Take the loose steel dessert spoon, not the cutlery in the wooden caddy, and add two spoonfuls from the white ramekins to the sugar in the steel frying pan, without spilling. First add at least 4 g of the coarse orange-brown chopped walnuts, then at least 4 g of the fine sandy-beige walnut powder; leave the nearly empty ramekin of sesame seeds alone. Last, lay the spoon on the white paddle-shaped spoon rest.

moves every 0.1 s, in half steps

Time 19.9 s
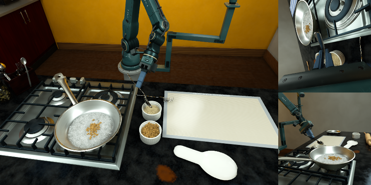C541 R495621400461571441509567574008

hold
hold
R502508499
R500516497
R502528496498500501500
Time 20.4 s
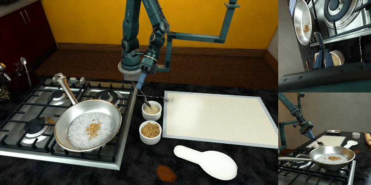C541 R495622399461571441509567574008

R500536494497500500500
R502542493495500497500
R500542494492500494500
R503538497491502489500
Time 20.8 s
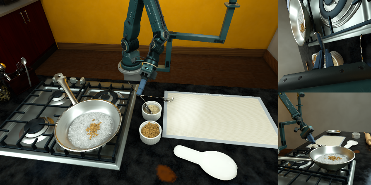C541 R496631398463569438511570571008

R506534500491502484500
R512524508494504481500
R520516514498506483500
R524508519505508485500
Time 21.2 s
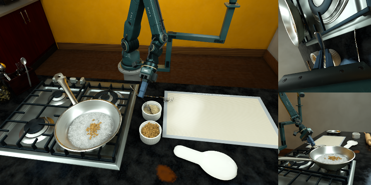C541 R498635399468570436521571568008

R524504519512512484500
R517502514515514481500
R512502508516514476500
R504504505515514474500
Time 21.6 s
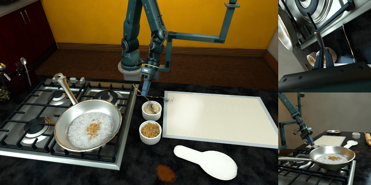C541 R502636402473579446536561571008

R500504503515514471500
R496504501515514471500
R497504500512514471500
R496504498511514470500
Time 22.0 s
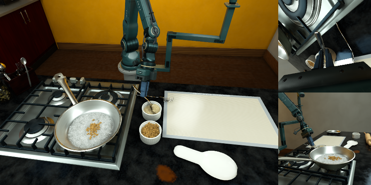C541 R501637403486589457555543572008

R494504500511514470500
R494504500511512470500
R494504500509512468500
R494502500508510467500
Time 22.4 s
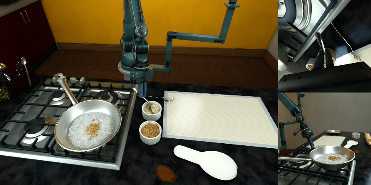C541 R500638403503593464569524568008

R493500501505510466500
R493498501504508468500
R491496502498508470500
R493490501492504475500
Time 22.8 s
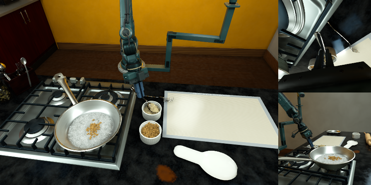C541 R499638403519592465575509565008

R494482502484502482500
R496476501481500487500
R498472501482500492500
R499474498486498493500
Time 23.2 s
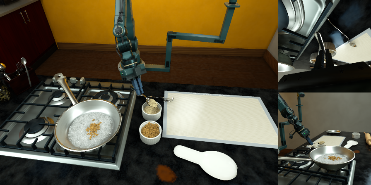C541 R498633403528585455577508564008

R499480498490498495500
R499490498
hold
hold
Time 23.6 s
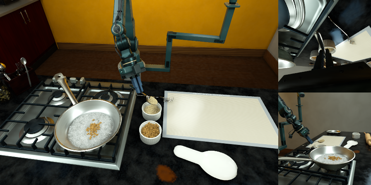C541 R498631403530582452576509564008

hold
hold
R498496501500502500500
R497490500500504500500
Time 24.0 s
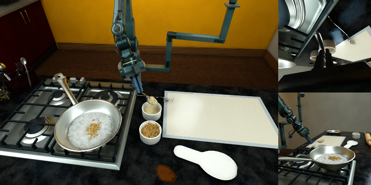C541 R497630403530582452577509564008

R493480498500508500500
R488472495499510498500
R481462493497512500500
R474460491497516500500
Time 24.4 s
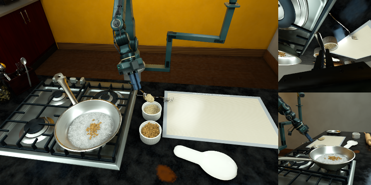C541 R495625402527582449581509559008

R461466489497522500500
R450476485497526500500
R443486483497528500500
R439492482496530498500
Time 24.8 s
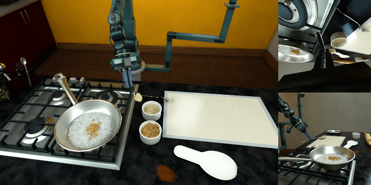C541 R484620399517581443590510542008

R435496480496532498500
R432500477496532498500
R431502475497532500500
R430504474497532500500
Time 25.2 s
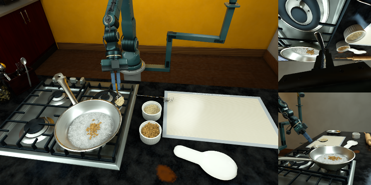C541 R471620394505579439597510520008

R430502474497532500500
R430502474497530503500
R431502473500524506500
R435504474502518511500
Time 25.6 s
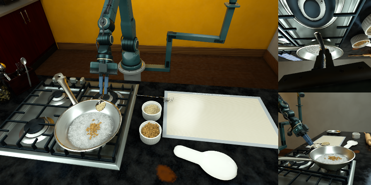C541 R457620389491579439599512502008

R442502479509510519500
R452500481514504525500
R463498485516496528500
R472498490518490530500
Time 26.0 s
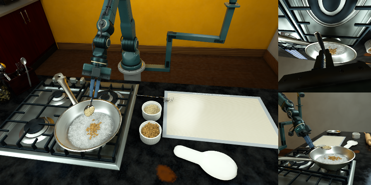C541 R448621385477581447596529503008

R478496493520486533500
R482496492520486533500
R484494490520486533500
R485492492520486533500
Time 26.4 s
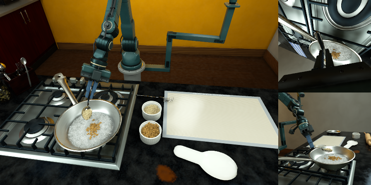C541 R444620383463582455586548517008

R489492494522486531500
R491490492521486530500
R493490492521486530500
R496488493519486531500
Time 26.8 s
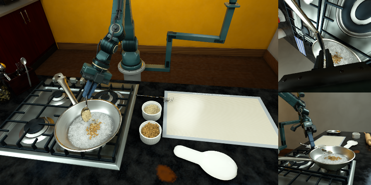C541 R442618382450579463572561534008

R498490491520486533500
R499490490519486531500
R501490492522486531500
R502488490522486531500
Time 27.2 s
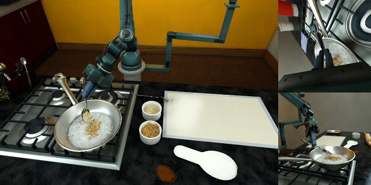C541 R442615380437571468553569549008

R503490492519486531500
R505492490519486531500
R505492490519486531500
R506492489519486531500
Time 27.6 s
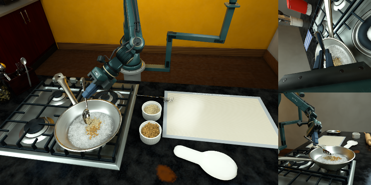C541 R443614379427562470535570562008

R508492491519486531500
R508494491518488530500
R508496491517490525500
R506496492514492519500
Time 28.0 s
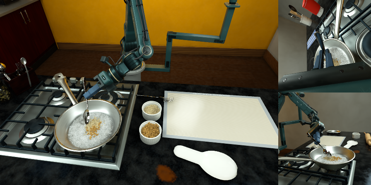C541 R445613376418549471513566574008

R503498495509494511500
hold
R500500500
hold
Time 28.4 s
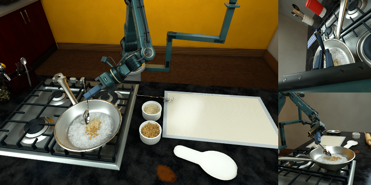C541 R445612376417547471510564576008

hold
hold
hold
R503498500498502494500
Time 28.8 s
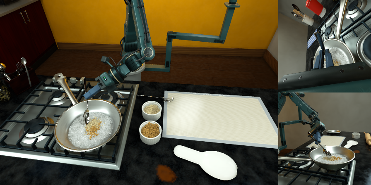C541 R445612376417547471510564576008

R504496502494506487500
R507492499489508478500
R511490498488510471500
R519490497487510466500
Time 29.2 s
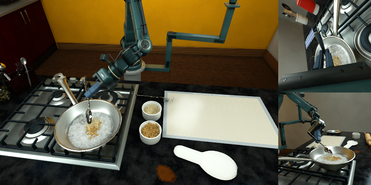C541 R447611376424559472525567570008

R523490496487510464500
R532492491486506462500
R542492487487502461500
R555494481488498462500
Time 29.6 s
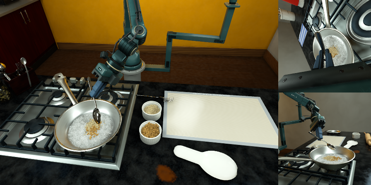C541 R453609374438572469543564564008

R564496476488496462500
R576500471490492464500
R583502467493488464500
R590506464494486466500
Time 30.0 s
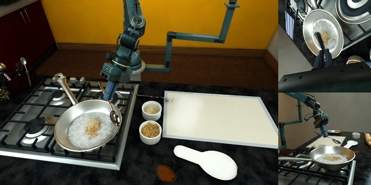C541 R467609369459583461555556562008

R592510462495486467500
R595514460496484469500
R594516458498484470500
R595516457499484472500
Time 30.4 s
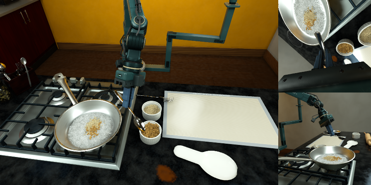C541 R488612360485589456560543568008

R595518457500484473500
R595522457500484473500
R595526457500484473500
R598530457503484473500
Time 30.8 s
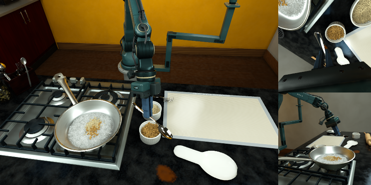C541 R508617352506590457559532574008

R598532457505484472500
R598536454506484471500
R597540453506484471500
R595546454509484471500
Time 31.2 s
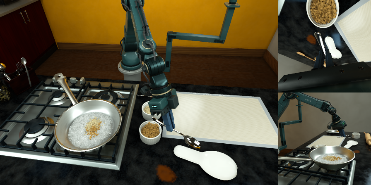C541 R528624343528589463555517582008

R591552455511482470500
R587562456511482470500
R576566460510482472500
R557560469512484477500
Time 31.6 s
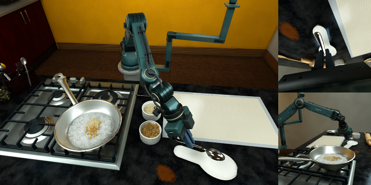C541 R543634335547585474547502588008

R534544478510488481500
R515524487506494489500
hold
hold
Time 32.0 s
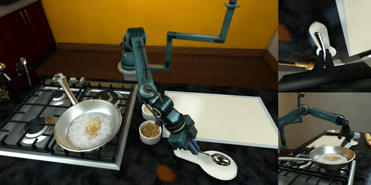C541 R547640332555581481542493591008

hold
R500508500
R500514497
R502520496
R503520495
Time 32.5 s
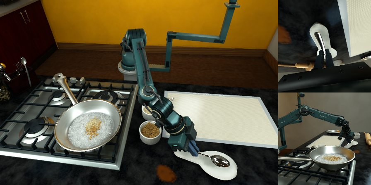C541 R547642332555581481542493591008

R503522495
R503522495
R502516496
R500510497500500500514
